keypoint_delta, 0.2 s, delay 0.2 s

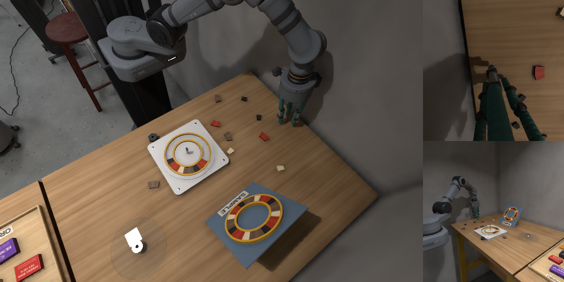R 294 650 437, 16 99 -6, -26 -2 -96, 36. Base. Camera 681, 2 89 46, 100 -2 0

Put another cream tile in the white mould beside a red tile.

R501511500500500499499500499 B500500500
